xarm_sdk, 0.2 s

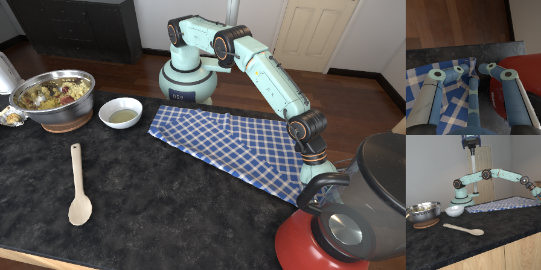R 640 566 25, 49 43 -76, 77 -61 15, 22, tips 0 -19 147, 17 10 147, -16 10 147. Camera 944 243 570, -69 -9 -72, -17 99 3
arm.set_servo_cartesian([639.7, 566.0, 24.9, 168.6, -39.6, 58.8])
arm.set_gripper_position(133)
arm.move_thumb(0.0, -18.9, 147.0)
arm.move_index(17.2, 9.8, 146.9)
arm.move_middle(-16.0, 9.8, 146.6)

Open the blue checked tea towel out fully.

arm.set_servo_cartesian([634.0, 562.0, 39.4, 168.7, -39.6, 58.8])
arm.set_gripper_position(194)
arm.move_thumb(0.0, -23.9, 146.5)
arm.move_index(21.2, 11.8, 146.4)
arm.move_middle(-23.5, 12.8, 146.6)
